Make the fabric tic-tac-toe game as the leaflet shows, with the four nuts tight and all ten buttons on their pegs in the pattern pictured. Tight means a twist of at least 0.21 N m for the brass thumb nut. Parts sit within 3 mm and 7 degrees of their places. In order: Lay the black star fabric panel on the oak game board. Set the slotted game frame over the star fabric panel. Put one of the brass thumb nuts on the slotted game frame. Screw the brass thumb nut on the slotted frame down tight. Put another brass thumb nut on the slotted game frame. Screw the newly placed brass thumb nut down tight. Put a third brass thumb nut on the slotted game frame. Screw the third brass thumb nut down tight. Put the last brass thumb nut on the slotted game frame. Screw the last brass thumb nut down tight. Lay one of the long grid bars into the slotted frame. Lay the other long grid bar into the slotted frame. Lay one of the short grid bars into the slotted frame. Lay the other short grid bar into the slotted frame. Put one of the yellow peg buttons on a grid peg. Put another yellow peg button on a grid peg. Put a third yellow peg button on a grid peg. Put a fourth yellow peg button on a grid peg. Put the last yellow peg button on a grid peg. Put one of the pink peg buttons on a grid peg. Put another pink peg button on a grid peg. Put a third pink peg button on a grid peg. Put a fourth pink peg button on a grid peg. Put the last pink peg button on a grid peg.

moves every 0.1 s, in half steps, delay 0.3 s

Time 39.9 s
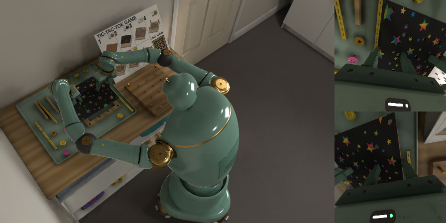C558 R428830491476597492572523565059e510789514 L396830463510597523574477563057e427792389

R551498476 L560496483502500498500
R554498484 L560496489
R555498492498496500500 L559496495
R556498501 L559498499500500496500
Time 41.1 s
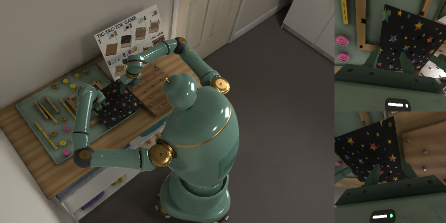C558 R460829488475596491570524567057e530790537 L428829458510597524574476563056e427790374

R541500527 L551498532
R543500527 L551498532
R543498525 L551498532
R541498525 L553498530502498500500
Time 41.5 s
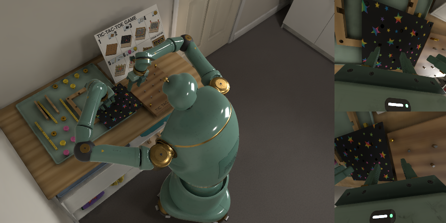C558 R469830494475596491569524568057e538791543 L439830465511597524573476564056e427788381

R541500525 L551500532
R541500527500498498500 L551500532
R541498527 L551498532
R541498525 L551498532
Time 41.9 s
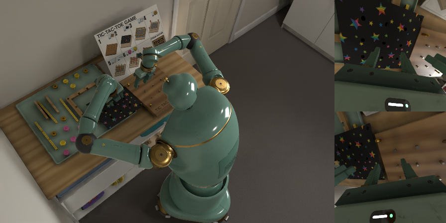C558 R478830499475596491569524568057e547792548 L449830472510597524573476565056e428786389

R544498523 L551498532
R543500525 L551498532500498500500
R541500527500498500500 L551498532
R541500527 L549498532
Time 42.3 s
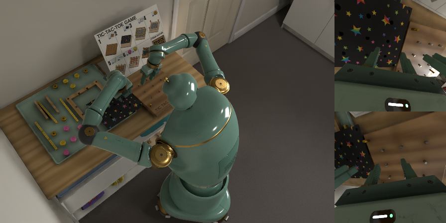C558 R487830505475596491569524569057e557793552 L460830479510596524572476565056e430784398

R540498523 L547498530
R538498523 L545498529
R532498520 L541500527
R528500517 L536500522
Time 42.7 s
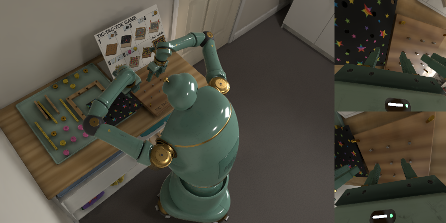C558 R495830511475596490568524569057e568794554 L470830487510597524572476566056e434781408

R525500513 L530500520
R521502509 L528500517
R513506508500498500500 L523504513500498500500
R505510505 L517508508
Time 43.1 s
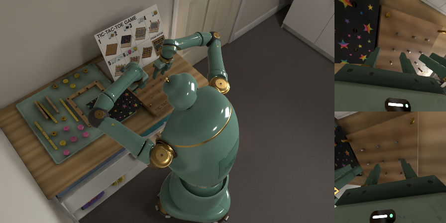C558 R502830515475596490568524569057e577795555 L479830492510597524572476566056e438780416

R500510498 L509510505
R498508496 L506508503
R498504496 L504504502
R498500496 L504500502
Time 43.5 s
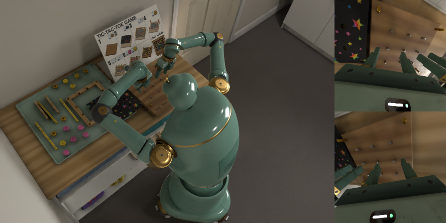C558 R505831517475596490567524570057e581796555 L483831496510597524571476566056e441779420

R496498496 L504500502
R496498496 L504498502
L504498500
hold
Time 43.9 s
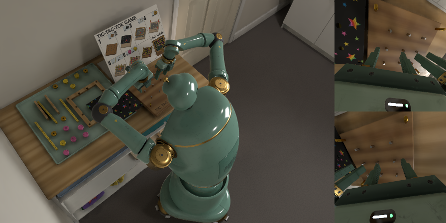C558 R505832517476596490567524570057e580797555 L484832496510597524571476566056e441780421

hold
R500500498 L498500498
R495498495 L493500495
R487496490500500498505 L483498490500500498503
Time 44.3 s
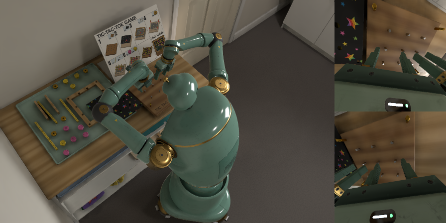C558 R504832516476596490567524570057e579797555 L485832497510597524571476566056e441780422

R476496485500502496500 L468498480498502498500
R464498478501502494500 L455500473498502498503
R455498471499502494500 L440500463496500498500
R448498466499502492504 L431498456496500496504
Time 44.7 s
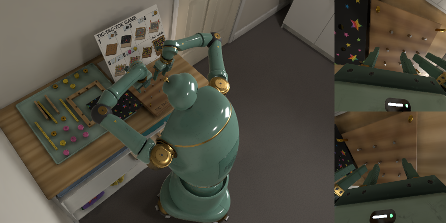C558 R502832515477597490568524570062e577796555 L482832495511596524571476566059e440780420

R438498461501502492500 L423498449495502495500
R430498460501500492504 L418498446495502495504
R428498459501502492500 L418498446494502497500
R430498462501502492503 L420498446494502497503
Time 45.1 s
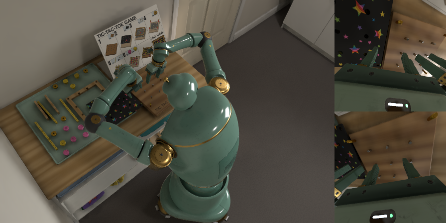C558 R492832509482598490570520569066e563794553 L469832487513597522571475566066e434783410

R436500464499502492500 L423500449495502495500
R443502467499502494500 L425502455495502495500
R453504472500500496500 L436504462
R462506477500500496500 L449506468496500500500
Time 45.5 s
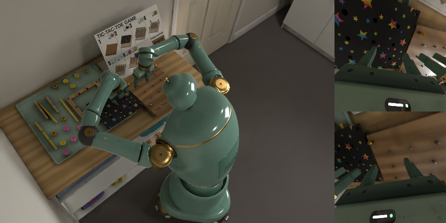C558 R477832500489599491572514568073e544791546 L452832476517597518571475566073e429786397

R468508480 L457506473
R470510482500502498505 L460506477498500498505
R470512484500502498500 L462508479498500498500
R472514485500500498497 L462510481498500500500
